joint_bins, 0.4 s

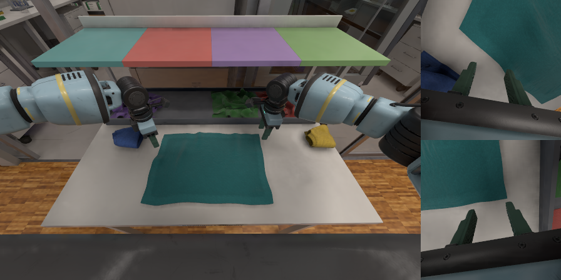R joints 105 32 -92 73 84 -82 -48, 597 -223 862, 0 0 -100, 100 0 0, 51. L joints 115 38 -105 90 91 -76 -11, 544 219 878, 0 0 -100, -89 -45 0, 49. Torso joints 431. Base. Head 0 52. Camera 176 0 1334, 62 0 -78, 0 -100 0

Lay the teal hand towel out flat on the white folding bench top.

128 126 128 128 127 129 130 127 125 109 127 96 134 131 61 128 125 128 128 128 128 128
